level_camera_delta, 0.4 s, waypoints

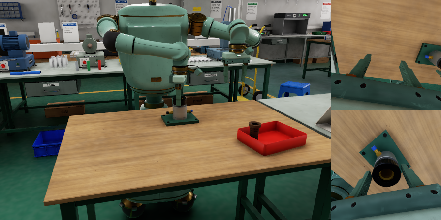R 60 345 1131, -1 100 1, -19 0 -98, 72. L 307 260 1164, 0 100 0, -99 0 -15, 70. Base. Camera 1243, 0 33 95, 100 1 0

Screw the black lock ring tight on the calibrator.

R500501500499406499500 L499499500500500500500 B500500500
